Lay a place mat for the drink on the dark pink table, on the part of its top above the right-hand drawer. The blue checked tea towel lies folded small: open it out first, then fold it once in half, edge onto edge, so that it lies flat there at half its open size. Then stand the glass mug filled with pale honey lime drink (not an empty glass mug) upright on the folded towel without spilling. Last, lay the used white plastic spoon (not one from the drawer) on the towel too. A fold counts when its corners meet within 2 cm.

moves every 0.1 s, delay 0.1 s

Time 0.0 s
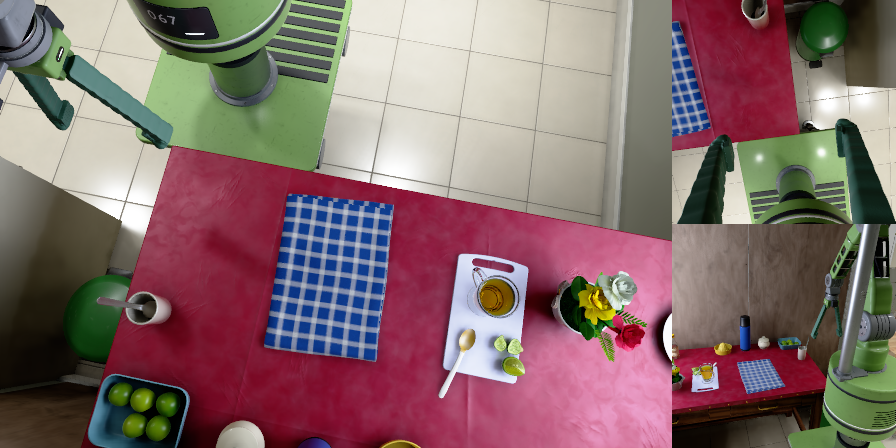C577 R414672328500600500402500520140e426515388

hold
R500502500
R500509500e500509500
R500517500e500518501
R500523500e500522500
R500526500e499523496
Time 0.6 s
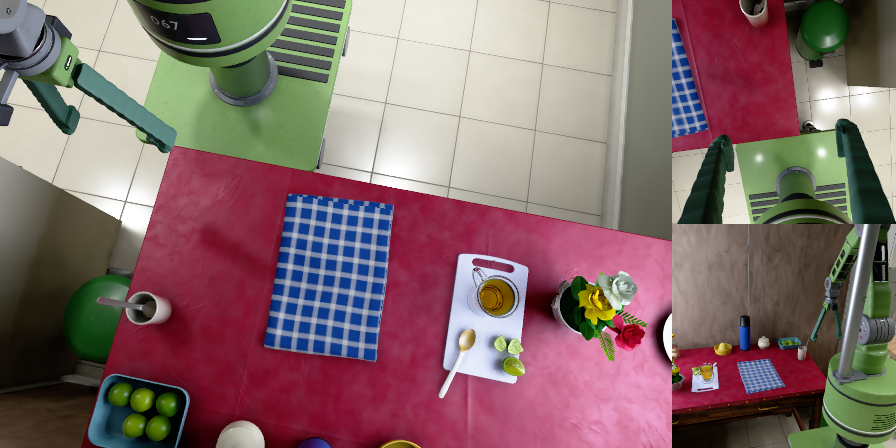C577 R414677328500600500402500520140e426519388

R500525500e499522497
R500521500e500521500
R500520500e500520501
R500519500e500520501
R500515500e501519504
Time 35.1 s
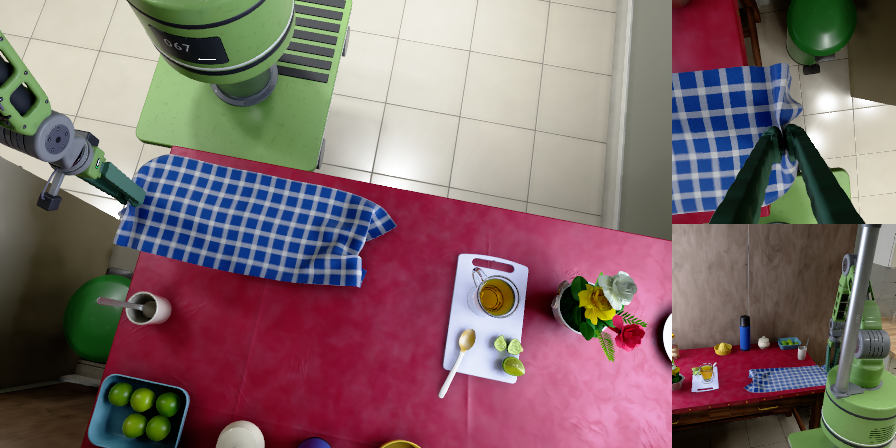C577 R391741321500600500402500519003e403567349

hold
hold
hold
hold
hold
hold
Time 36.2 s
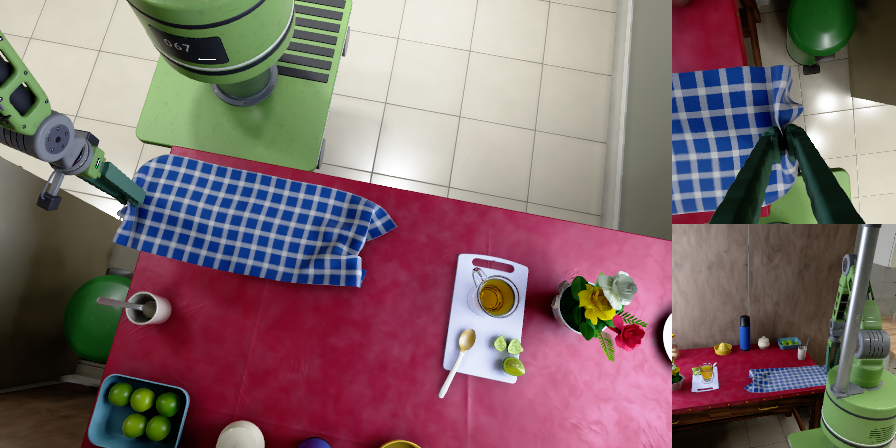C577 R391741321500600500402500519003e403567349

hold
hold
hold
hold
hold
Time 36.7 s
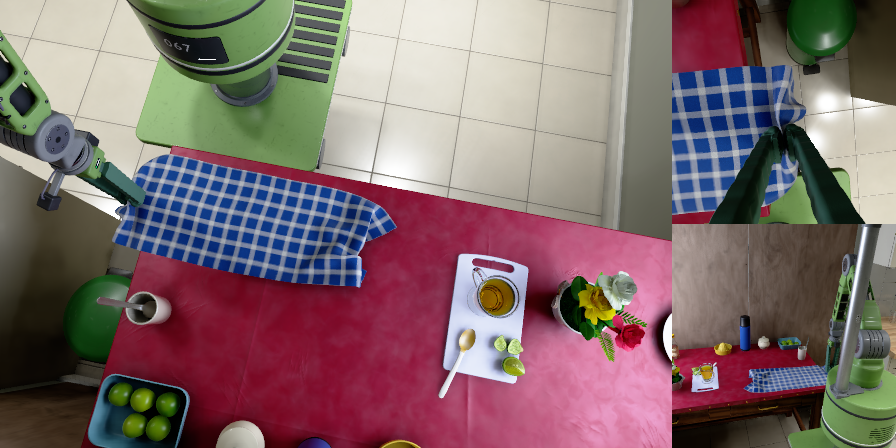C577 R391741321500600500402500519003e403567349

hold
hold
hold
hold
hold
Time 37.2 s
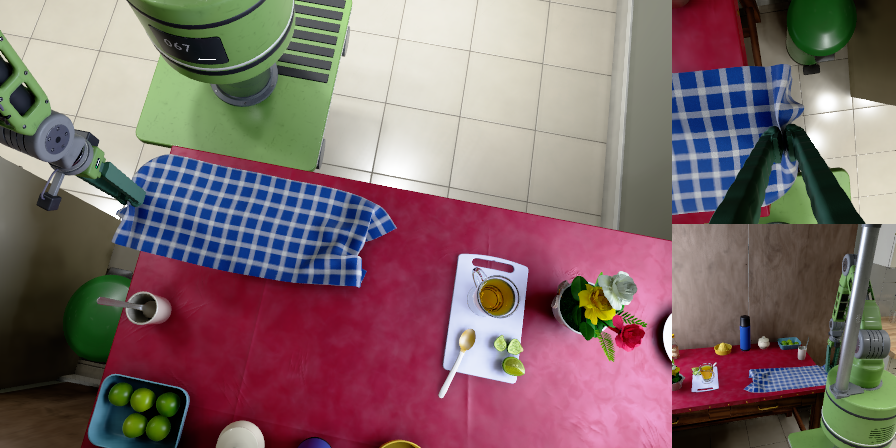C577 R391741321500600500402500519003e403567349

hold
hold
hold
hold
hold
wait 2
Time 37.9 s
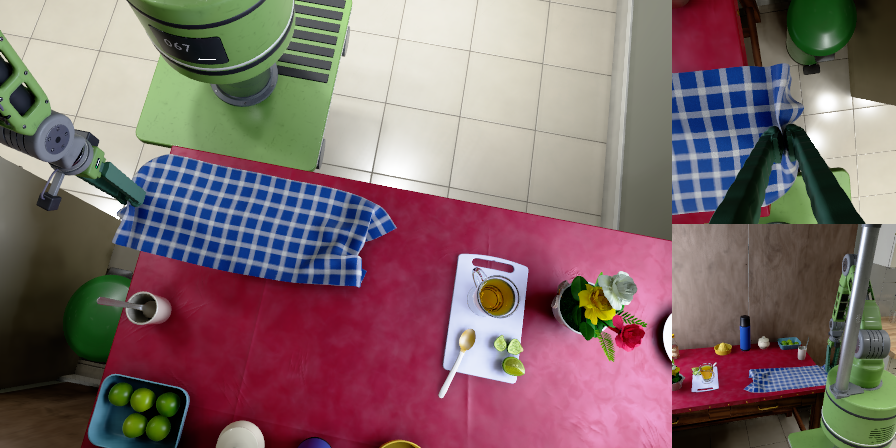C577 R391741321500600500402500520003e403567349

hold
hold
hold
hold
hold
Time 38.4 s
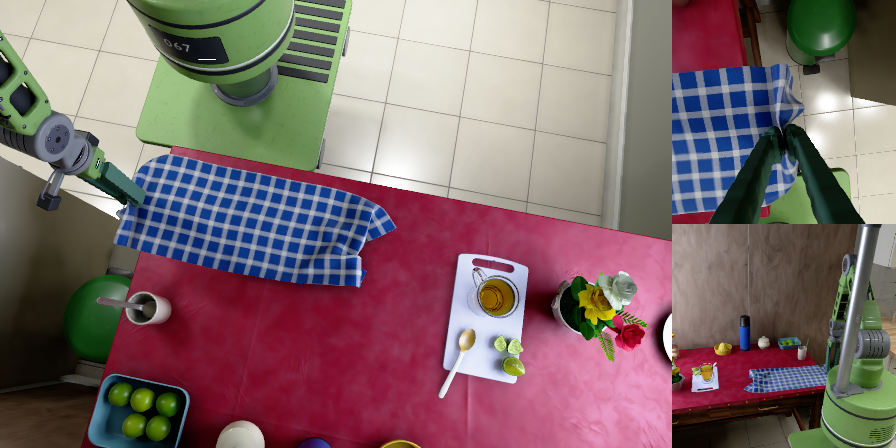C577 R391741321500600500402500519003e403567349

hold
hold
hold
hold
hold
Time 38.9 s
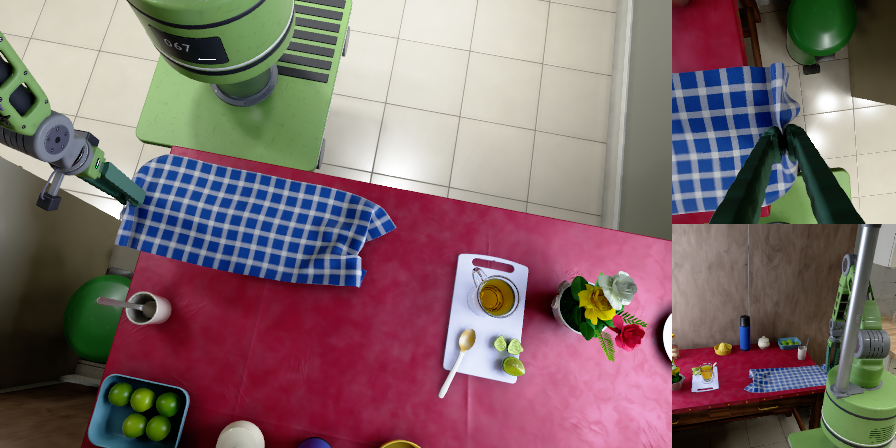C577 R391741321500600500402500520003e403567349

hold
hold
hold
hold
hold
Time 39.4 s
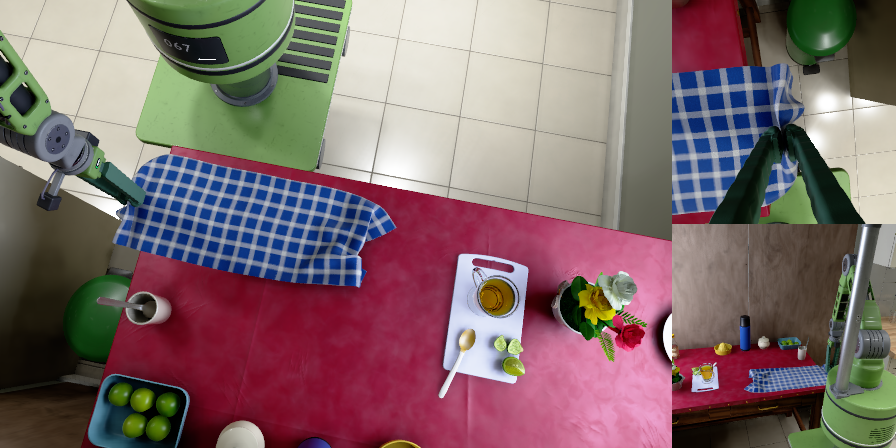C577 R391741321500600500402500519003e403567349

hold
hold
hold
hold
hold
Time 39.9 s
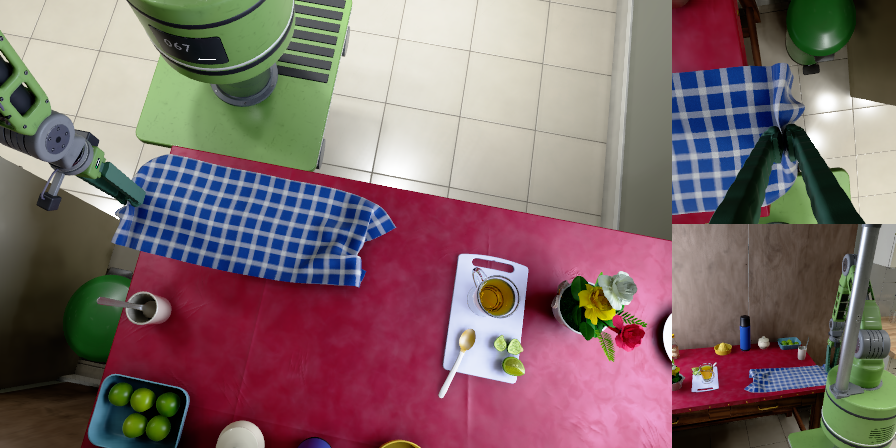C577 R391741321500600500402500519003e403567349

hold
hold
hold
hold
hold
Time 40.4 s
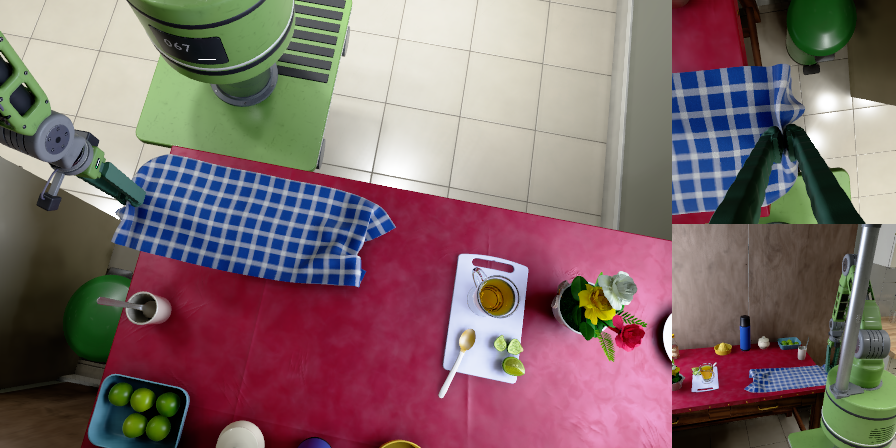C577 R391741321500600500402500520003e403567349

hold
hold
hold
hold
hold
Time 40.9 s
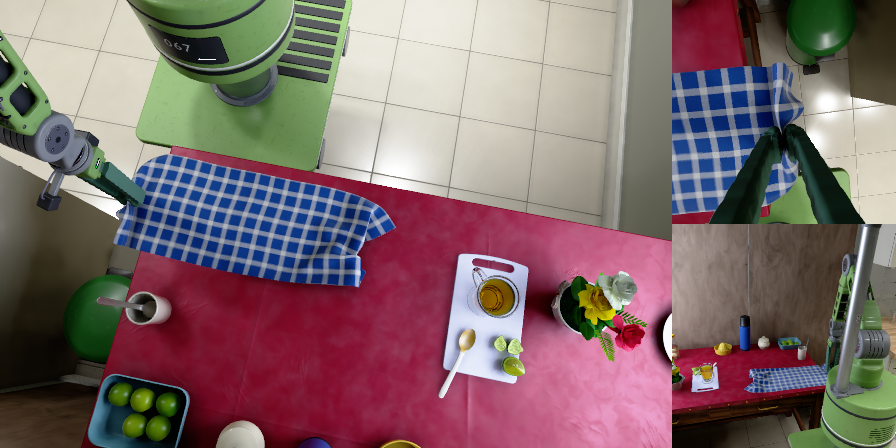C577 R391741321500600500402500519003e403567349

hold
hold
hold
hold
hold
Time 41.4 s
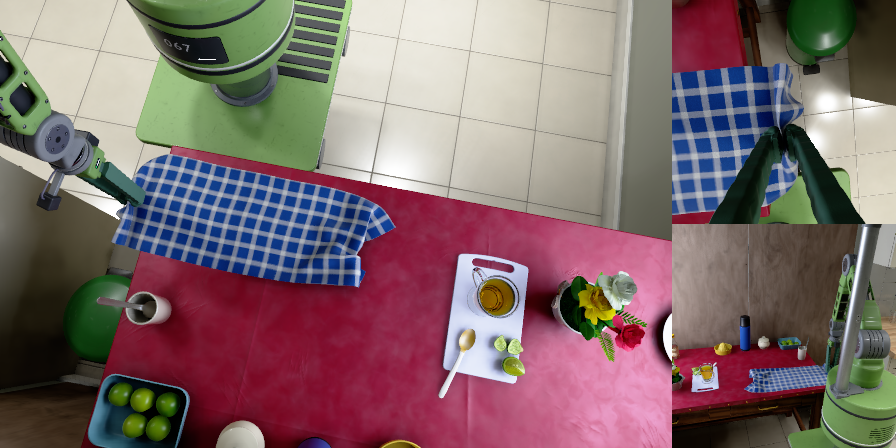C577 R391741321500600500402500520003e403567349

hold
hold
hold
hold
hold
hold
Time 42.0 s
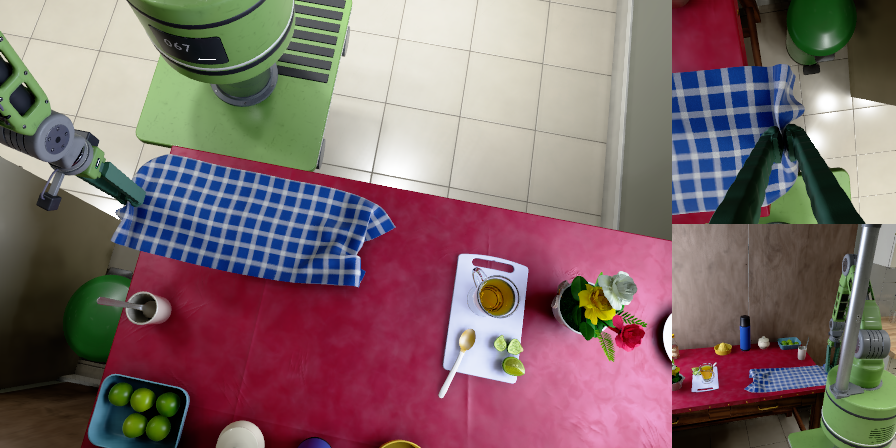C577 R391741321500600500402500520003e403567349

hold
hold
hold
R507488499
R515474497
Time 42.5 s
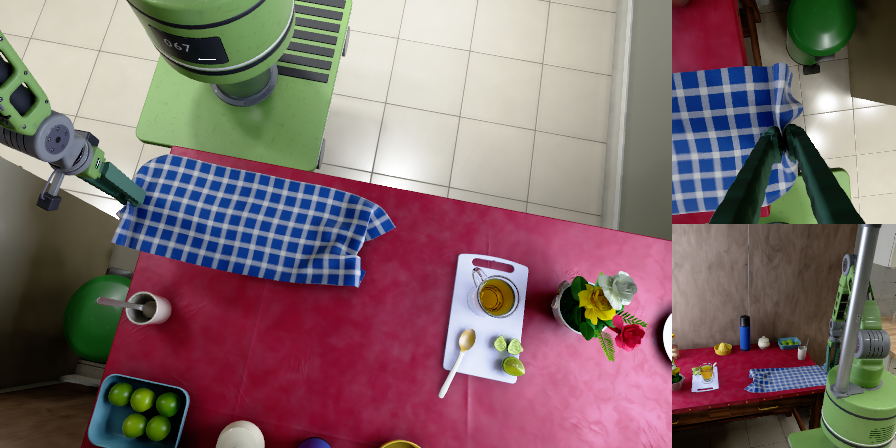C577 R392740321500600500402500520003e403567349

R523463496
R528459495
R532458493500500498500
R535460493500500496500
R537462493500500495500
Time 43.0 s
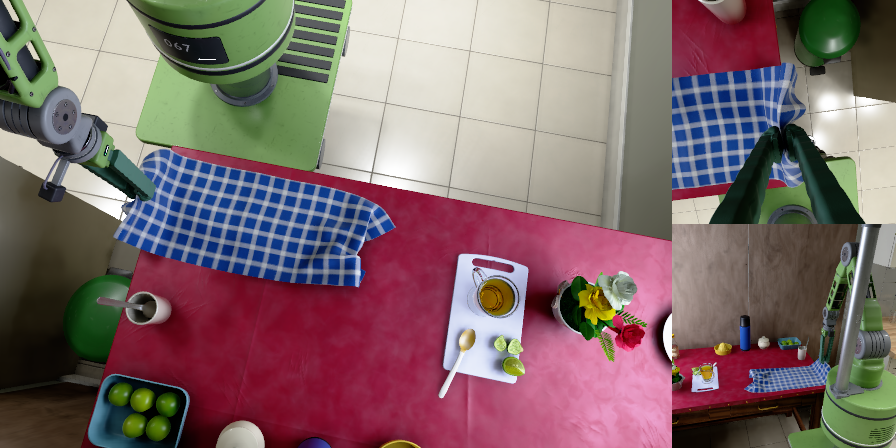C577 R406719318500600499402500520003e416552360

R538462492500500495500
R538461492500500495500
R537462492500500495500
R537462492500500495500
R538462492500500495500
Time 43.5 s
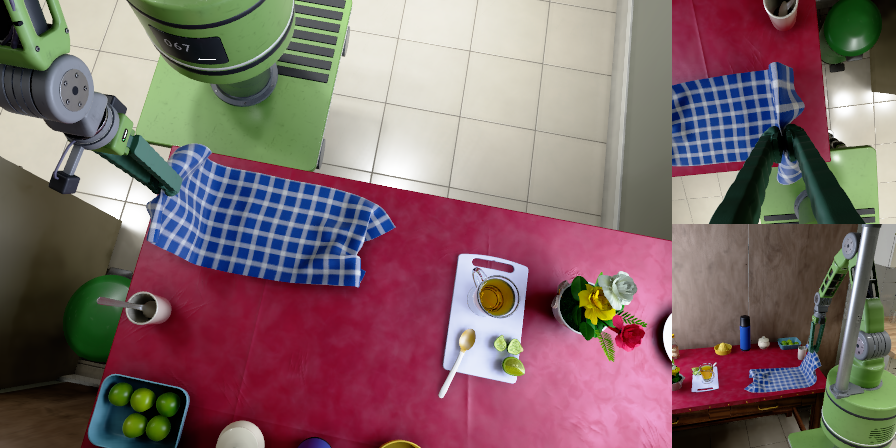C577 R427698314507600498402507520003e427542375

R538462492500500495500
R537462493500500495500
R537462492499500495500
R538462492499500495500
R538462492500500495500
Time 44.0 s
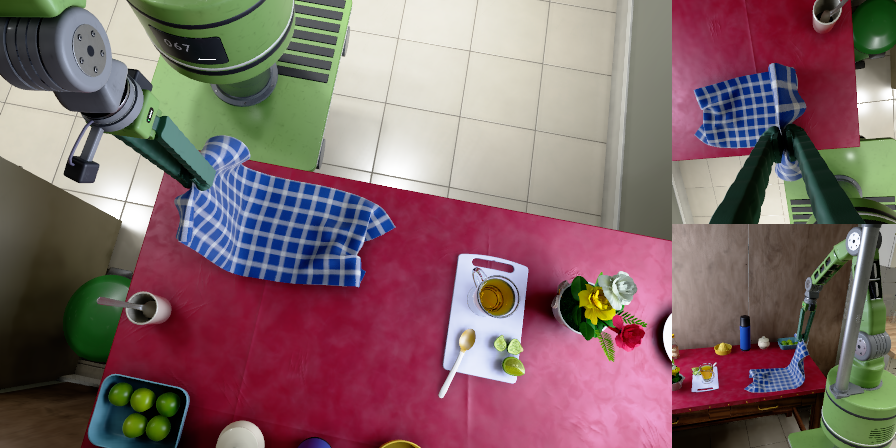C577 R447677310513599496403514520003e434536388

R537462492500499495500
R537461492500499495500
R537461493499500495500
R537461493499500495500
R536461493500500496500
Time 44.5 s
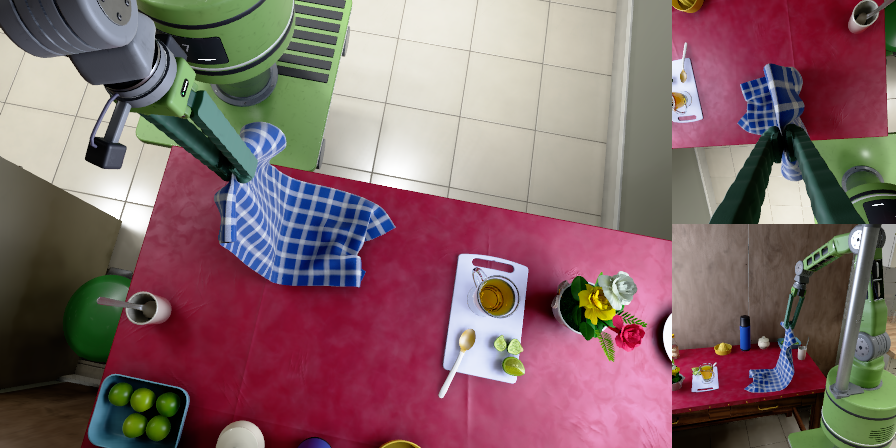C577 R468655306520598495404520519003e437534395

R536461492500500496500
R536461492500500496500
R535461493500500496500
R535461493499500496500
R536461493
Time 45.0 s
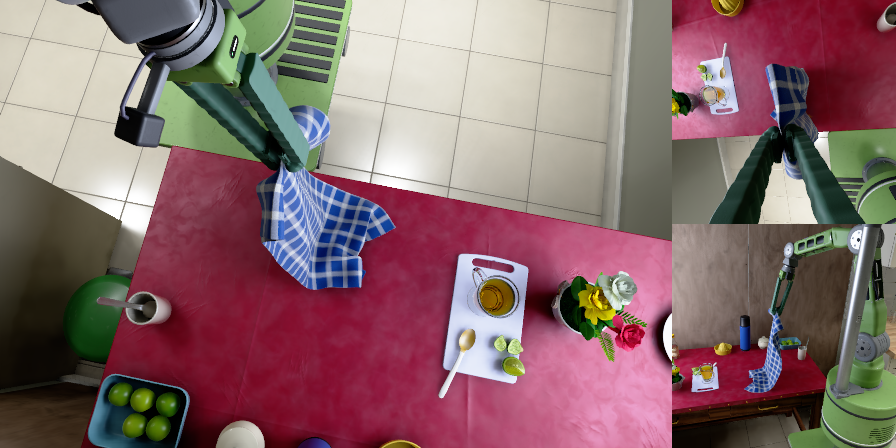C577 R488633302525597495405525519003e440533397

R536460493500500496500
R536461492500500496500
R536461492500499496500
R537461493499499496500
R538462493499500496500
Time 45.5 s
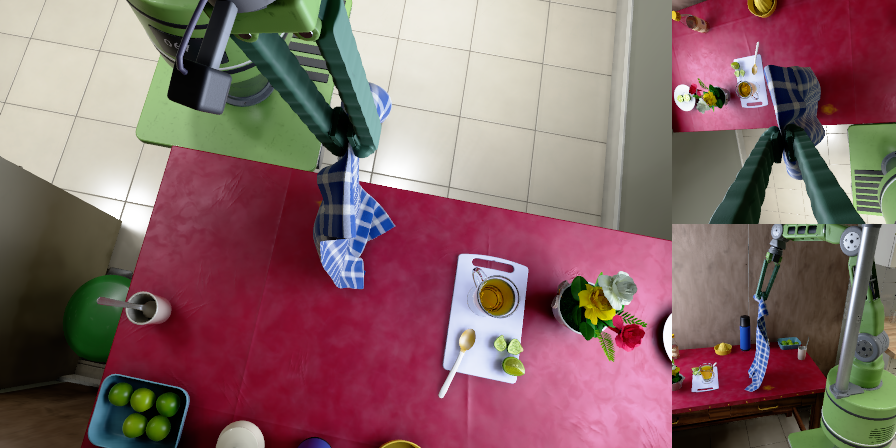C577 R506614298529596494406529519003e445535392

R540465492499500496500
R542468491499500496500
R545473491499500495500
R548477490499500495500
R550480490499500495500
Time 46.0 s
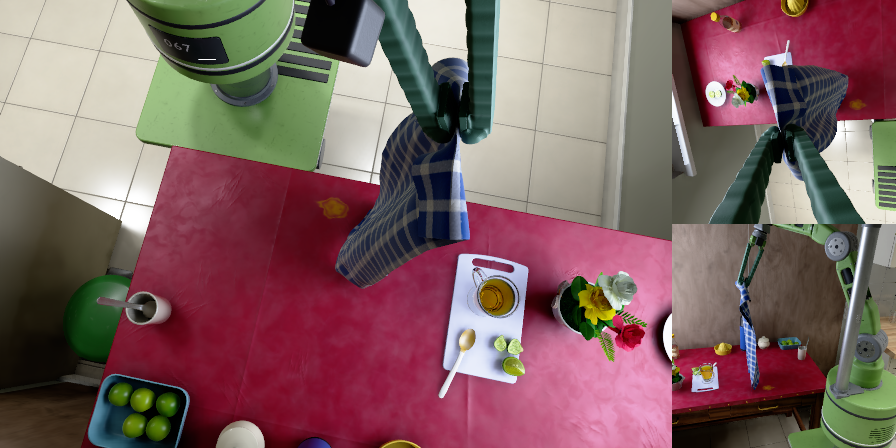C577 R531594294534594493408535518003e455541382

R549483490499500495500
R540487491
R529490493500500496500
R516495496
R505498499
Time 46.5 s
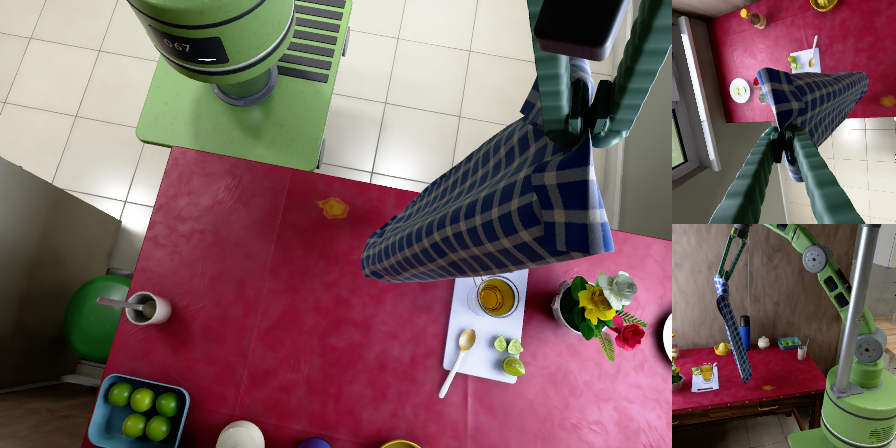C577 R552586289539592492410540518003e471554367

hold
hold
hold
hold
hold
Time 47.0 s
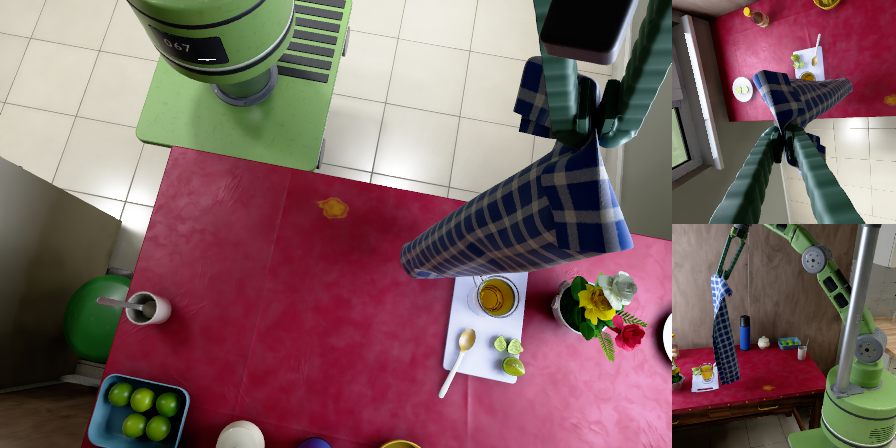C577 R552586289540591492410541518003e471555366

hold
hold
hold
hold
hold
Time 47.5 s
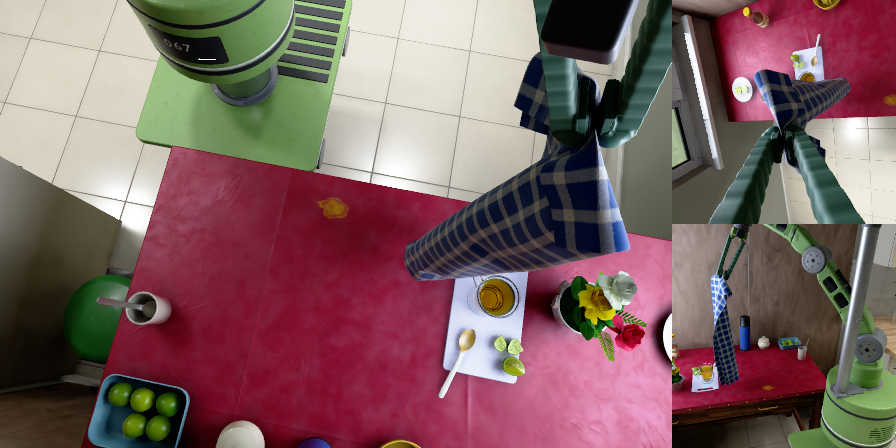C577 R552586289540591492410541518003e471555366

hold
hold
hold
hold
hold
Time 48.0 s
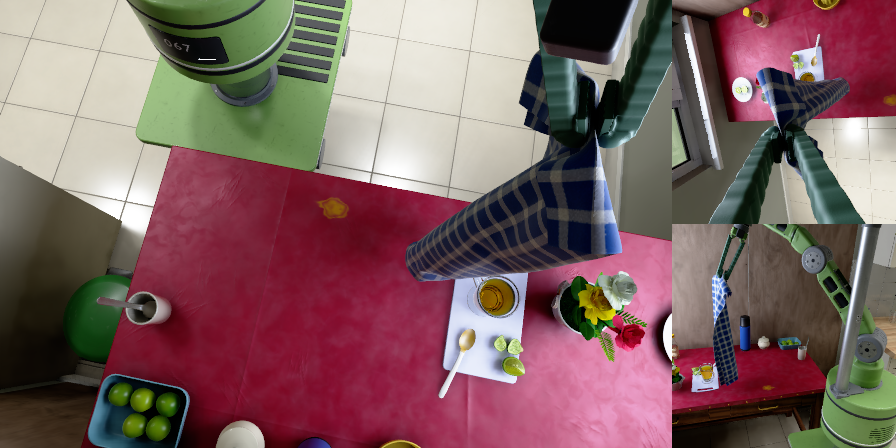C577 R552586289540591492410541518003e471555366

hold
hold
hold
hold
hold
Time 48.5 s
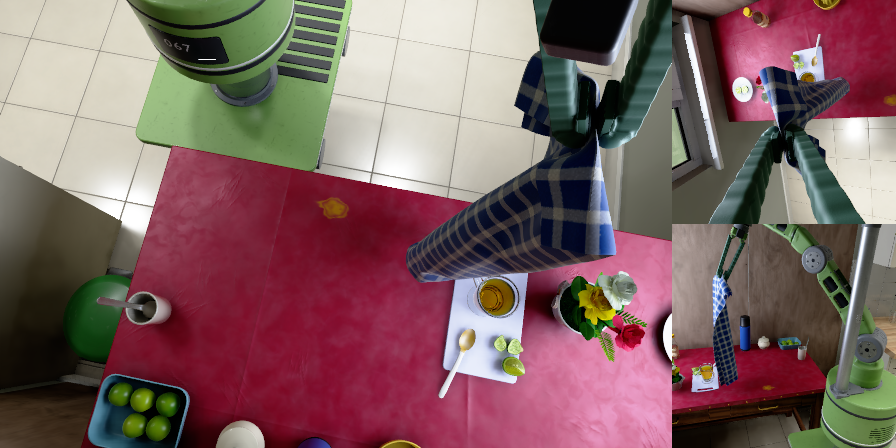C577 R552586289540591492410541518003e471555366

hold
hold
hold
hold
hold
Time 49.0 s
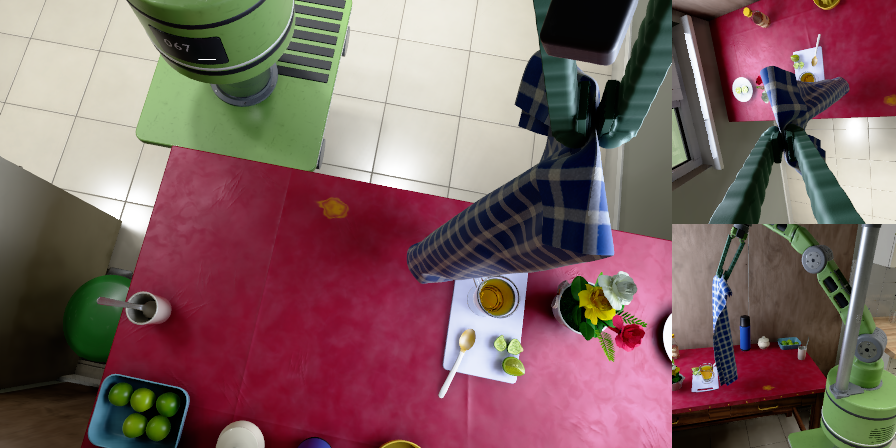C577 R552586289540591492410541518003e471555366

hold
hold
hold
hold
hold
hold
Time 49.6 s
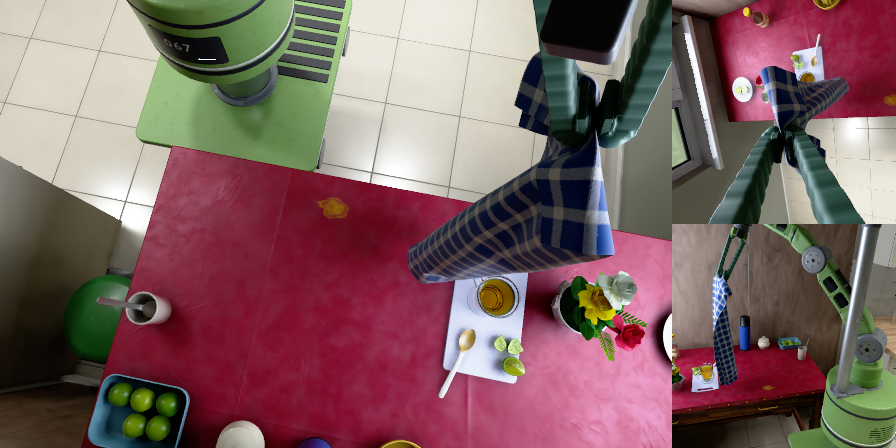C577 R552586289540591492410541518003e471555366

hold
hold
hold
hold
hold
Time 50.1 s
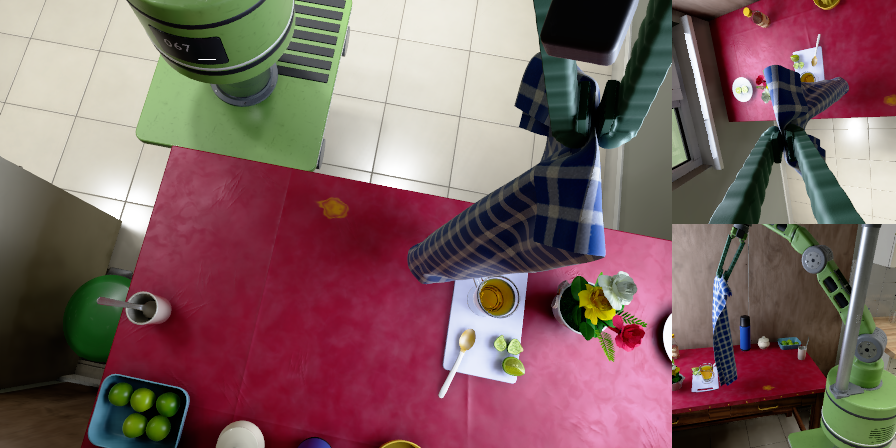C577 R552586289540591492410541518003e471555366

hold
hold
hold
hold
hold
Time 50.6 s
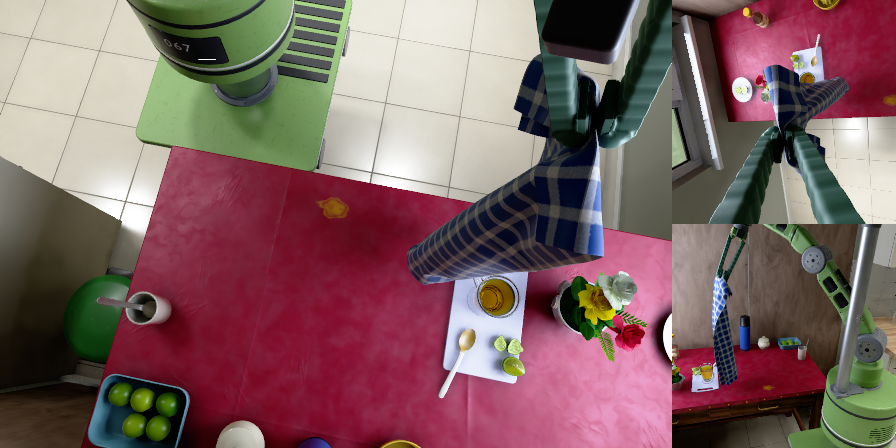C577 R552586289540591492410541518003e471555366

hold
hold
hold
hold
hold
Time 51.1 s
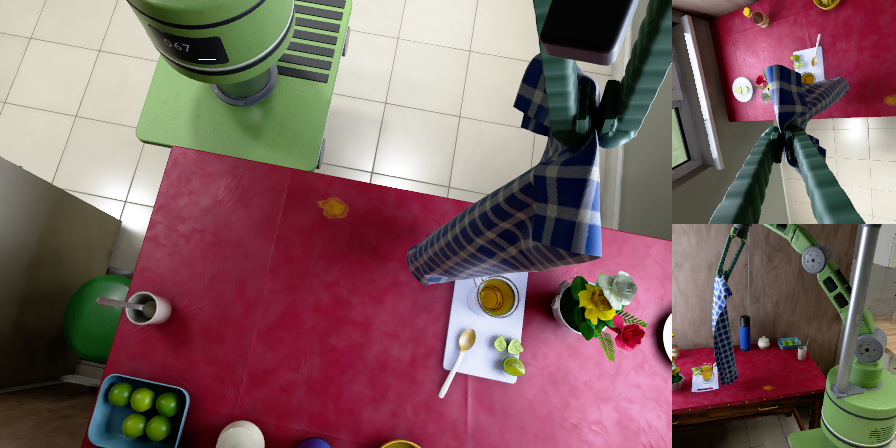C577 R552586289540591492410541518003e471555366

hold
hold
hold
hold
hold
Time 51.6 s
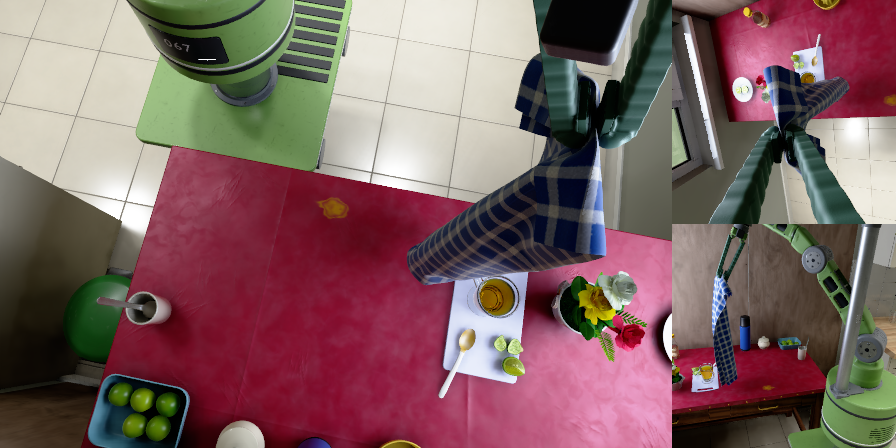C577 R552586289540591492410541518003e471555366

hold
hold
hold
hold
hold
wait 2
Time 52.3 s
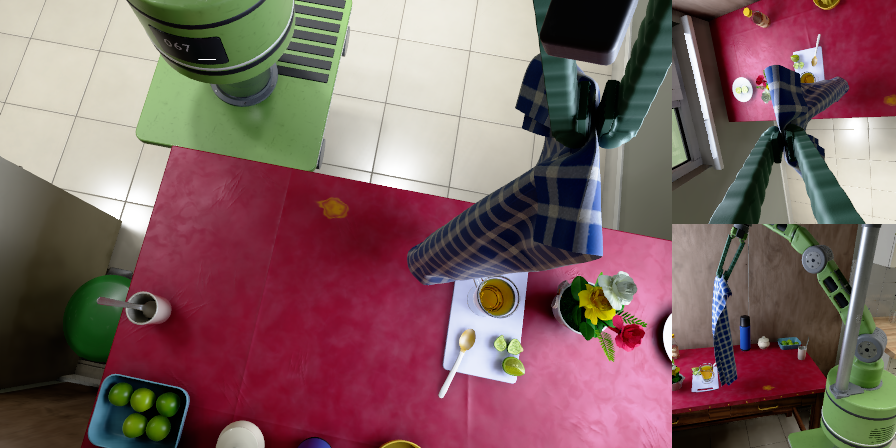C577 R552586289540591492410541518003e471555366

hold
hold
hold
hold
hold
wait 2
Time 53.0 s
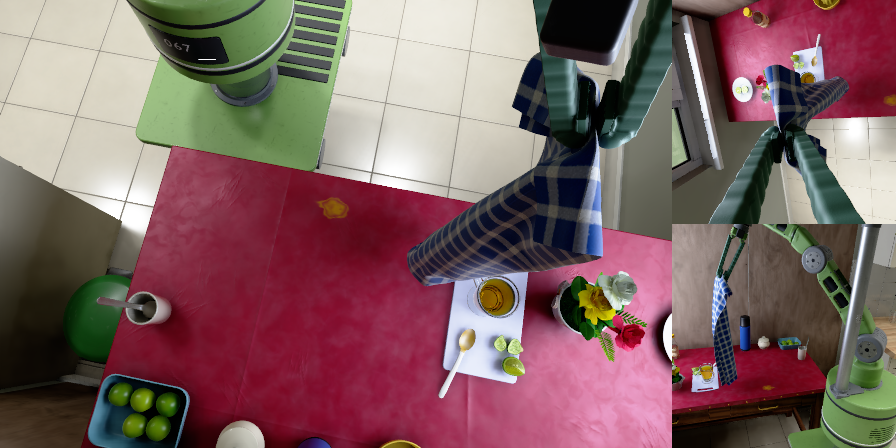C577 R552586289540591492410541518003e471555366

hold
hold
hold
hold
hold
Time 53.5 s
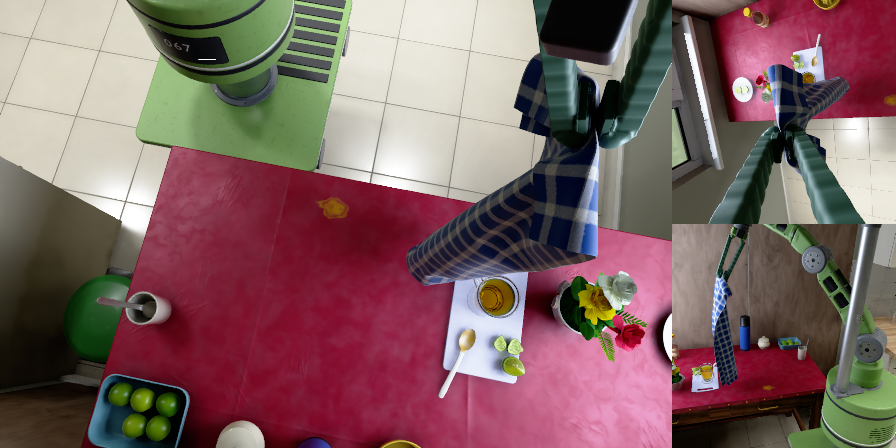C577 R552586289540591492410541518003e471555366

hold
hold
hold
hold
hold
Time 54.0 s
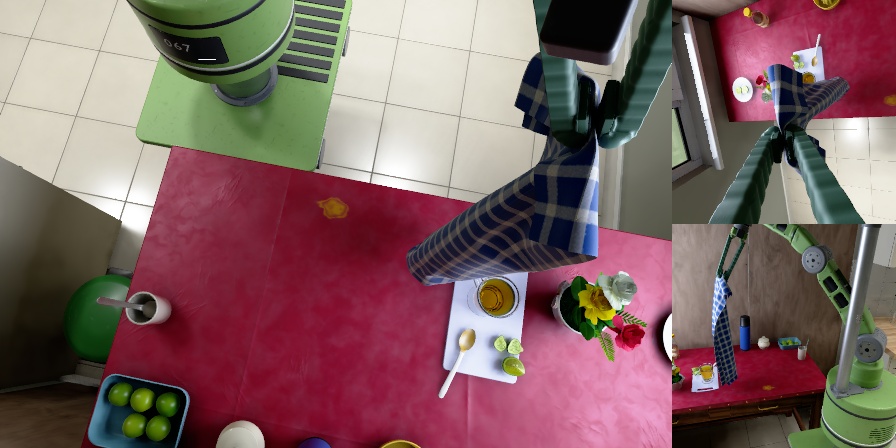C577 R552586289540591492410541518003e471555366

hold
R486502502
R471505505500500501500
R458505509500500502500
R452508510
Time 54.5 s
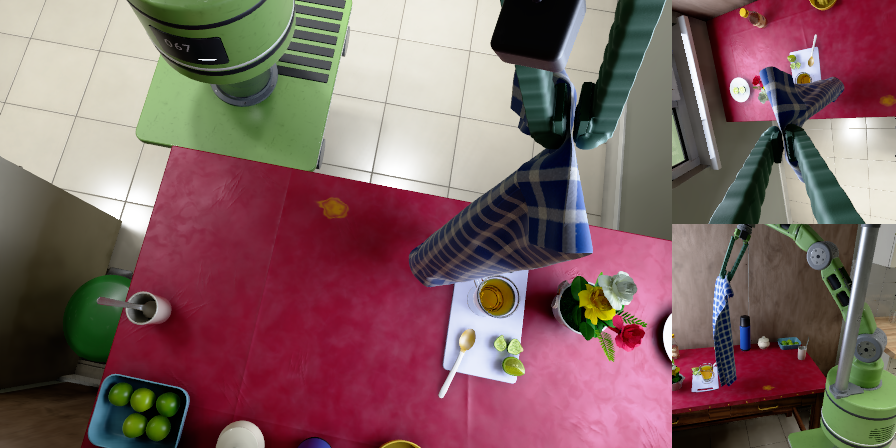C577 R546587290540591492410541518003e466550371

R450513510500500503500
R449516511500500504500
R453522510501500504500
R456527509501500504500
R456529508501500504500
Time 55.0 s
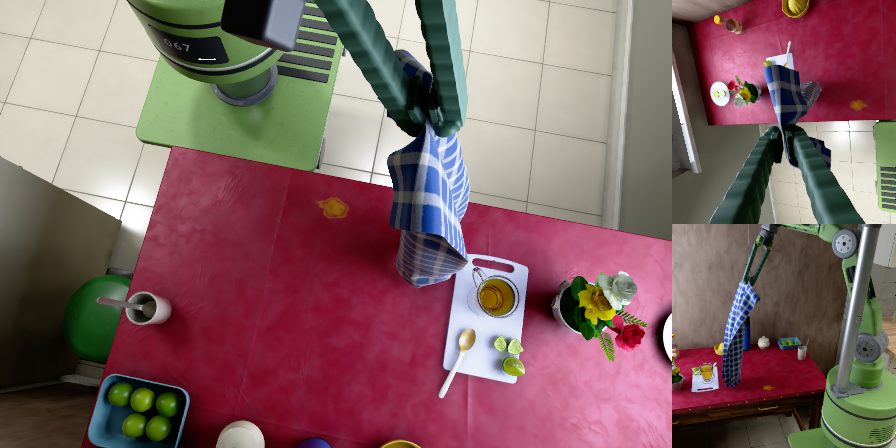C577 R520595296537593492409538518003e449537388

R457530509501500504500
R459532508501500504500
R460533508501500505500
R461535508
R463537507500500504500
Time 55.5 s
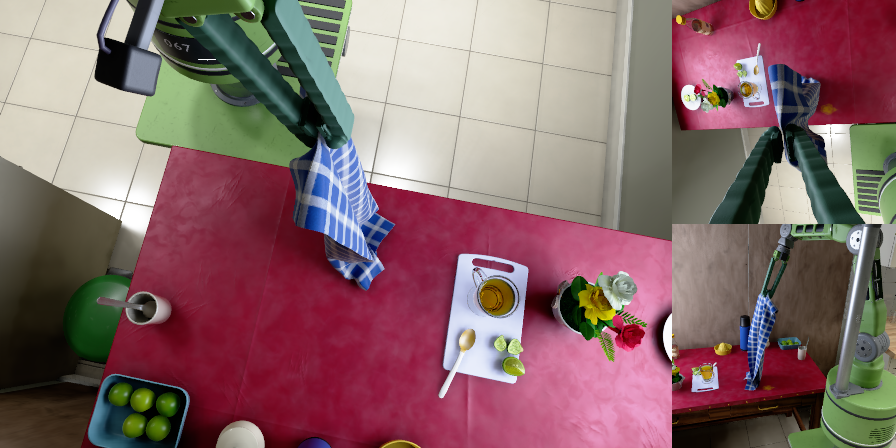C577 R496613300532594494407533519003e441533397

R464538506501500504500
R466540506501500505500
R467541506
R468541507500500504500
R467541507500500504500
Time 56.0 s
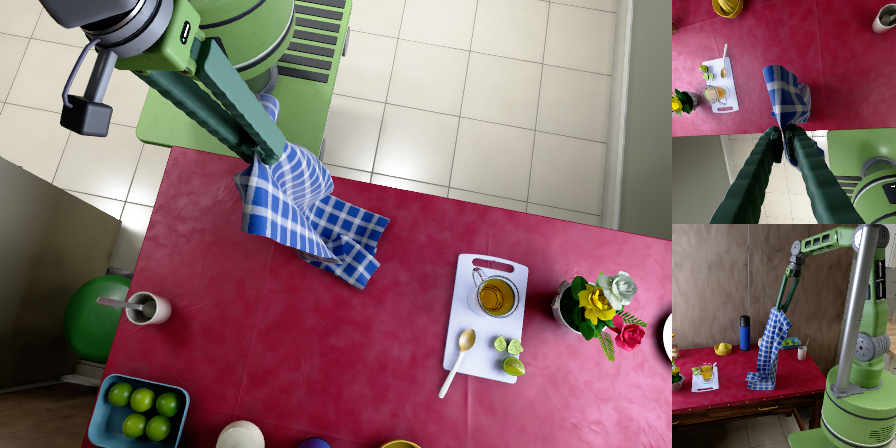C577 R477635304527596495406528519003e437532400

R468542506500500504500
R468541506500500504500
R467541507501500504500
R467541507501500504500
R466540506500500504500
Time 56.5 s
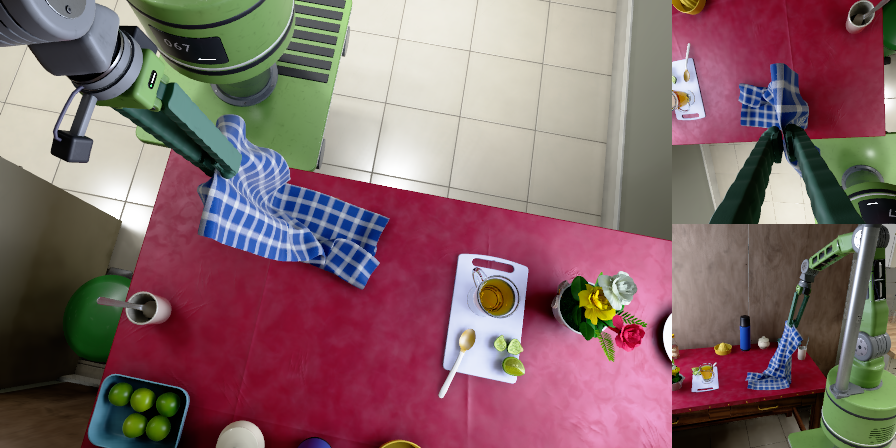C577 R459658308522597496404523519003e435533396

R466540507500500505500
R466540507500500505500
R466540507501500505500
R465539506501501505500
R465539506500501505500
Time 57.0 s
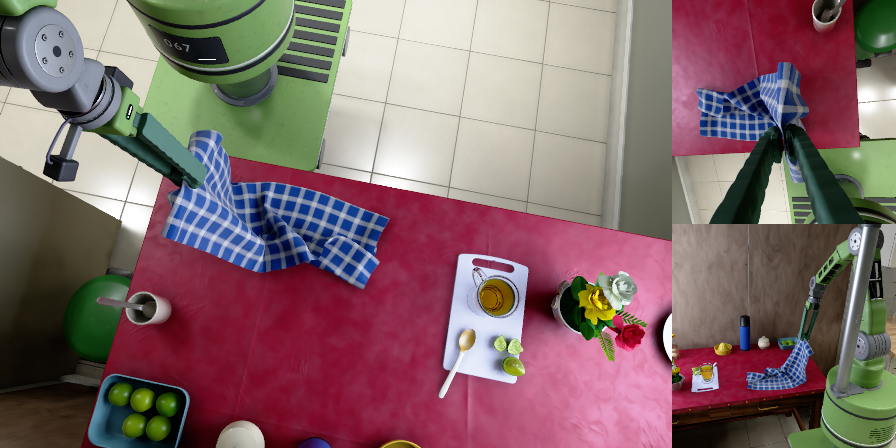C577 R440680311517599497403517519003e431536387

R466539507500500505500
R465540507500500505500
R465540507500500505500
R465539507501500505500
R466539507501500506500
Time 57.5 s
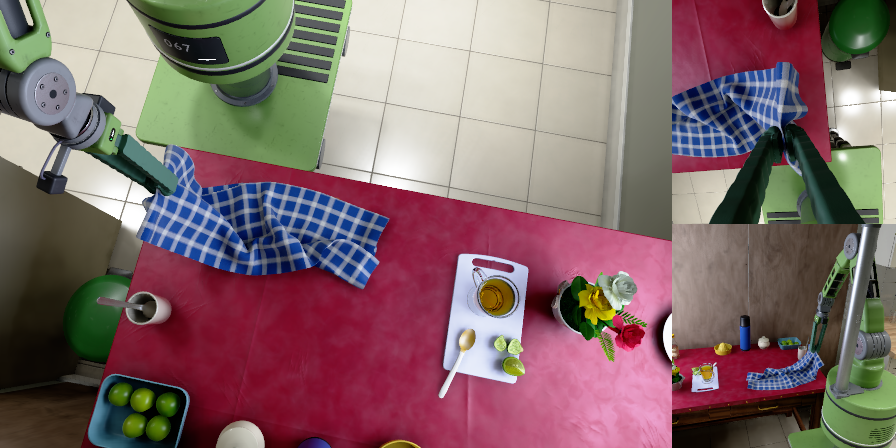C577 R421702315510599498402510519003e424543373

R466540506500500506500
R466540507500500505500
R467538507500500504500
R469537505500500504500
R475533504500500504500
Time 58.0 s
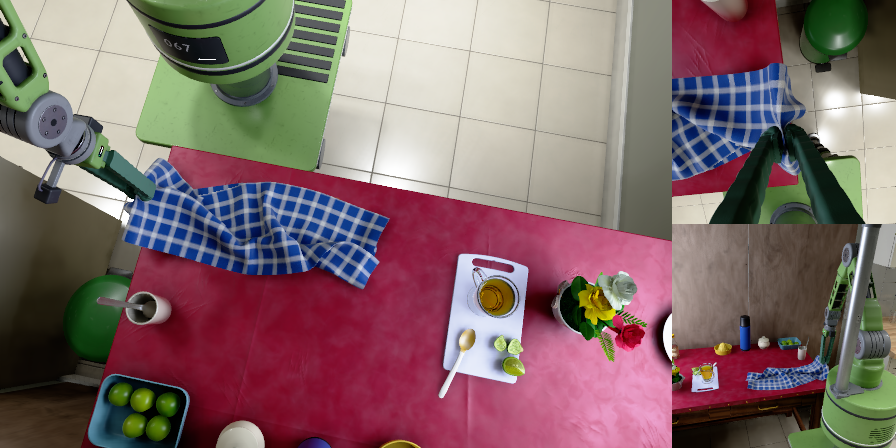C577 R402724319503600500402503519003e412555358

R481529504
R485525503
R487521502
R493512501
R498504501
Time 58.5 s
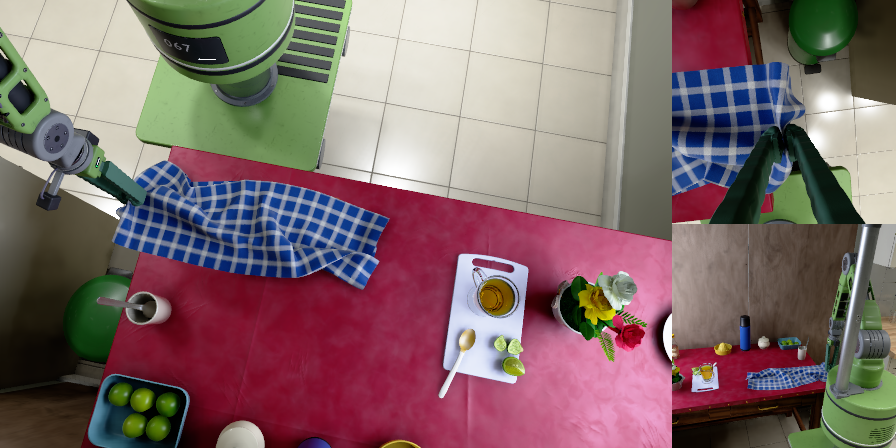C577 R392740321501600500402501519003e403566349

R500500501
R500500500
hold
hold
hold
